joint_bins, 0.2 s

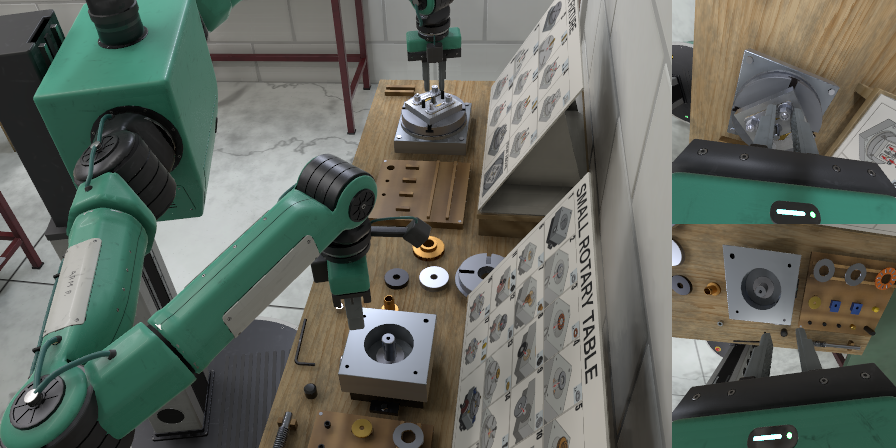R joints 108 90 -94 131 -81 100 -139, 377 -421 204, 0 0 -100, 3 -100 0, 30. L joints 100 51 -107 102 -85 80 135, 586 279 107, -1 0 -100, 100 -8 -1, 20. Torso joints 638. Base. Camera 410 -1024 906, -5 74 -67, 99 -4 -12

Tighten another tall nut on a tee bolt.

128 128 128 128 128 128 128 70 128 128 128 128 128 128 128 0 128 128 128 128
